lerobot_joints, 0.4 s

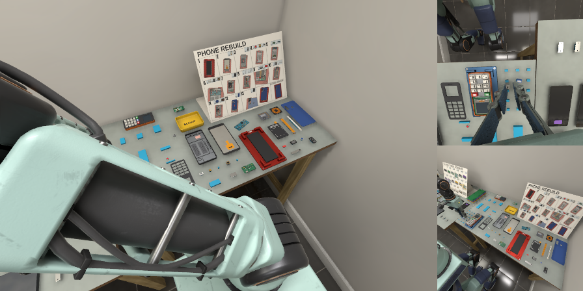R joints -78 32 -48 126 40 38 -10, 332 232 58, 0 0 -100, -21 98 0, 18. Torso joints 330. Base. Camera -13 101 659, 55 -28 -78, -45 -89 0
{"j1.pos": -78.4, "j2.pos": 32.1, "j3.pos": -47.9, "j4.pos": 126.0, "j5.pos": 39.6, "j6.pos": 38.3, "j7.pos": -10.0, "grip.pos": 13, "t1.pos": 329.7, "forward.pos": 0.0, "left.pos": 0.0, "turn_left.pos": 0.0}

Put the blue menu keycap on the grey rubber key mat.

{"j1.pos": -82.7, "j2.pos": 35.2, "j3.pos": -51.3, "j4.pos": 124.4, "j5.pos": 43.6, "j6.pos": 40.8, "j7.pos": 4.6, "grip.pos": 13, "t1.pos": 329.7, "forward.pos": -0.1, "left.pos": 0.1, "turn_left.pos": 0.0}
